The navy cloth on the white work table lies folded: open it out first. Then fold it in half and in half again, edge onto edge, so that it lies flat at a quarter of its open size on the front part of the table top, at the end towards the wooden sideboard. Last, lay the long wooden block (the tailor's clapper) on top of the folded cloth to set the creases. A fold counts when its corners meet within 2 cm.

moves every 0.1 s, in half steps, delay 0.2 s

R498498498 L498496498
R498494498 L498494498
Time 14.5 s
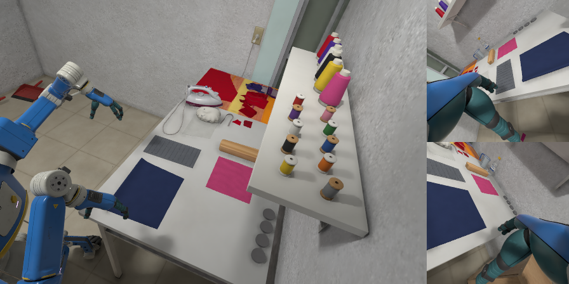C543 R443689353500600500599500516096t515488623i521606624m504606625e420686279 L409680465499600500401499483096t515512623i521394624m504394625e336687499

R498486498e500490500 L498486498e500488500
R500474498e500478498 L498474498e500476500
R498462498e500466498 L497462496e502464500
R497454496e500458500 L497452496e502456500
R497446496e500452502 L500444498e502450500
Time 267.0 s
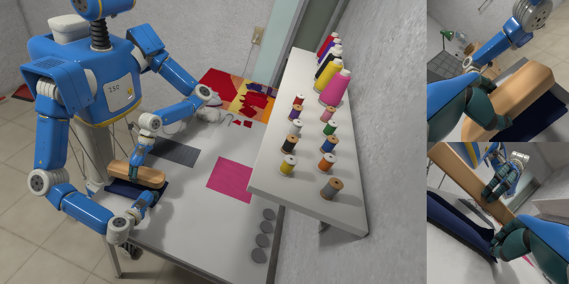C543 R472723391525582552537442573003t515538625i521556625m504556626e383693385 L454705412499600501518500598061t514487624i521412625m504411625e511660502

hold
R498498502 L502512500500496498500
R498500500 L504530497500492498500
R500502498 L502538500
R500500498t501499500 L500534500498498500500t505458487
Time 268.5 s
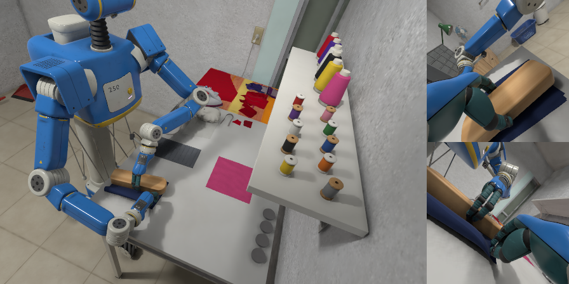C543 R472724390525582552537442573002t515538623i521556625m504556626e383693384 L456719413500600500515500599061t515487625i521412625m504411625e508668506

hold
Rt500497502
L500498502
L500504502
L498506502
Rt500496501 L498506500
L498506500
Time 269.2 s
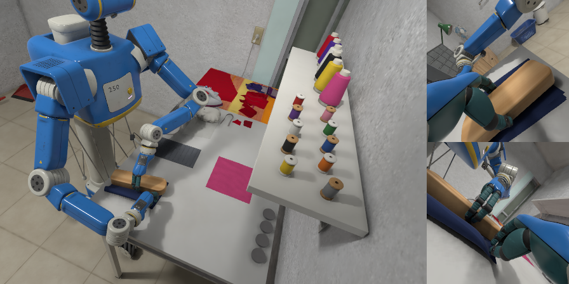C543 R472724390525582552537442573002t515539625i521556625m504556626e383693384 L456720413500600500515500599061t515487625i521412625m504411625e507669506

L498506502
R500498502 L500494502
Rt500496500 Lt505458487
Rt500496500
hold
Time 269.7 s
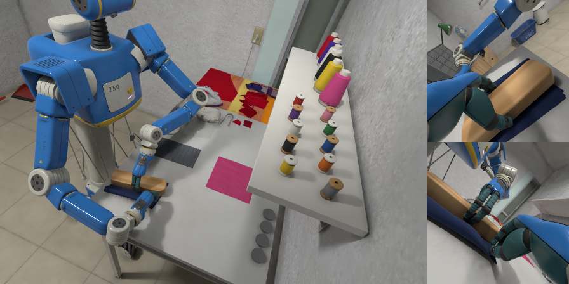C543 R472724390525582552537442573003t515538625i521556625m504556626e383693384 L456721413500600500515500599061t515487625i521412625m504411625e507669506

hold
hold
R498498502 L501498504t502475495i499516499m500509499
L501500504t500498500i500502500m500501500
Lt500502500i500498500m500498500
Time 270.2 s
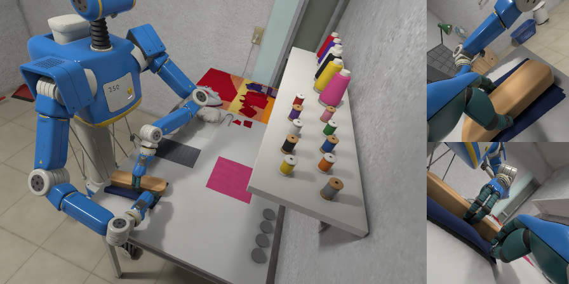C543 R472724390525582552537442573003t515537624i521556625m504556626e383693384 L456721413500600500515500599061t516487625i521412625m504411625e507669506

Lt500504500i500496500m500496500
Rt499497501 Lt500511499i500491500m500491500
Lt499517499i500489500m500488500
Lt499512499i500494500m500494500
Lt499504500i500502500m500502500
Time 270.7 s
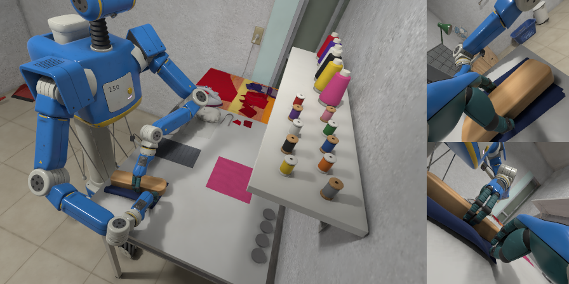C543 R472724390525582552537442573003t515537624i521556625m504556626e383693384 L456722413500600500515500599076t516495624i521405625m504404625e507669506

Rt500497501 Lt500498500i500506500m500507500
hold
Li500502500
Lt500499500
Rt500497501
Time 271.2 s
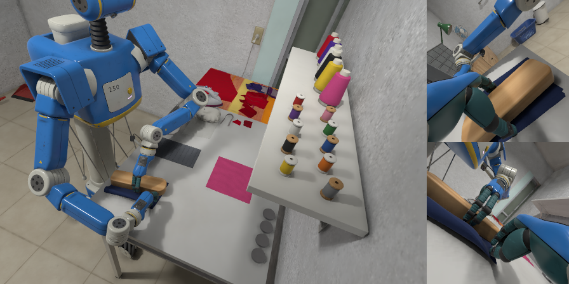C543 R472724390525582552537442573003t515538624i521556625m504556626e383693384 L456722413500600500515500599081t515501624i521406625m504406625e507669506

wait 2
R498474498t500486501i500510500m500511500 L498470502
R497452493t501470500i500522500m500522500 L500444500
R496442491t501472499i500522500 L503434504
R494442489498500500500t500486499m500515500 L504438509
R488440488491502504500t500499499 L504438520502498500500
R483438487483504509500 L502440532504498499500
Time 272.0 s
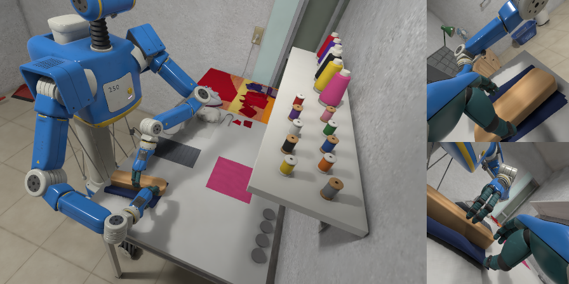C543 R471715388525582551537443573049t516512625i521576626m504575626e382692382 L457711413500600500515500599080t515501624i521406626m504406625e509665505

R479434484476504513500t500503500 L503444546506498499500
R476430482472504515500 L503446558506498499500
R476430480470506516500 L505442560506498499500
R476430480470506516500 L505442560506498499500
R478430482470506516500 L507444558506496499500e522458529
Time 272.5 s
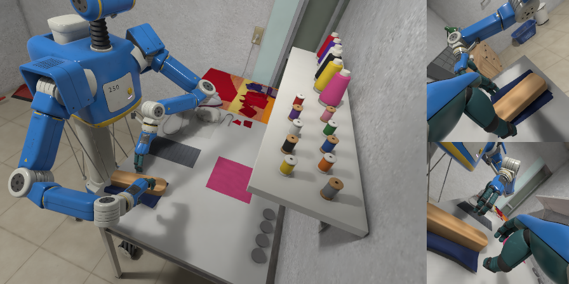C543 R466698383517593533545462581050t516514624i521579625m504580626e377684374 L458696424501600504513496599080t515501624i521406626m504406625e514658509

R481434483472506515500 L508450553
R486456490483504509500 L505468536504498501500
L501488514
hold
hold
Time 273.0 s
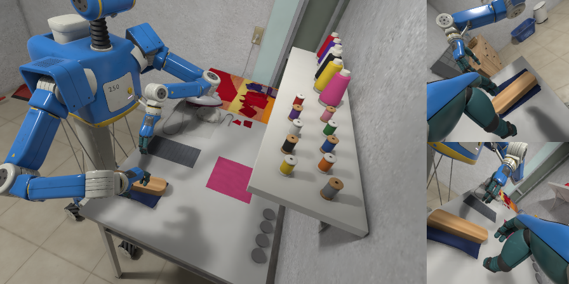C543 R461684378507599512552486584050t516514625i521579625m504580626e375671365 L460685436501600507510493599080t515501624i521406626m504406625e519649517

hold
hold
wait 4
R498496502498500500500
hold
hold
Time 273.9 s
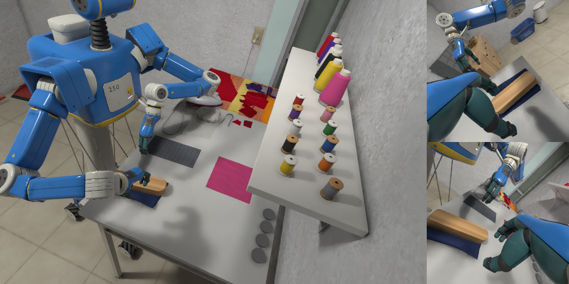C543 R461684377507599512552486584050t516514625i521579625m504580626e375671365 L460685436501600508510492599080t515501624i521406626m504406625e519649516

hold
hold
hold
hold
hold
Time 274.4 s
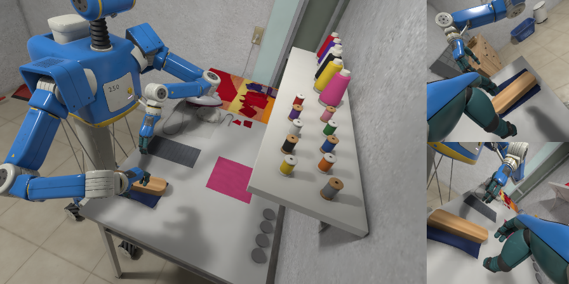C543 R461684377507599512552486584050t516514625i521579625m504580626e374670365 L460685436501600508510492599080t515501624i521406626m504406625e519649516

hold
hold
hold
hold
hold
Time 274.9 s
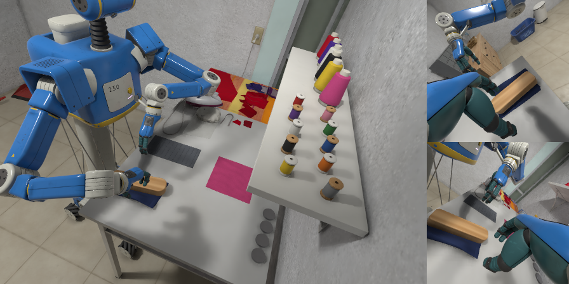C543 R461684377507599512552486584050t516514625i521579625m504580626e374670365 L460685436501600508510492599080t515501624i521406626m504406625e519649516

done
